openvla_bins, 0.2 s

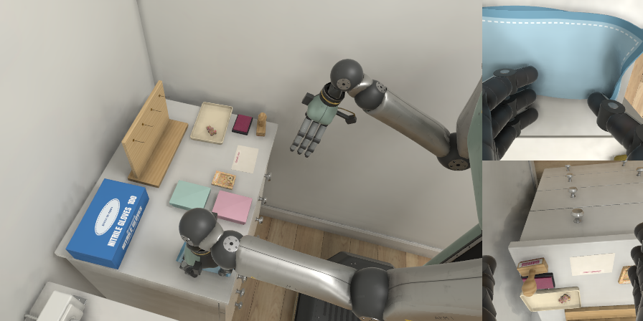R 190 -88 1044, -28 51 82, -26 78 -57, 126, tips 0 -75 145, 23 74 147, 0 74 147, -23 74 147. L -82 275 901, 2 60 80, 96 20 -18, 49, tips 0 33 145, 23 -31 146, 0 -33 146, -23 -31 147. Camera 1714, 4 -59 -81

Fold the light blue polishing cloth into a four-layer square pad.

128 128 128 128 128 128 255 128 128 128 128 128 128 128 128 128 128 128 128 131 129 128 129 127 129 97 128 132 128 128 125 128 128 126 128 128 125 128
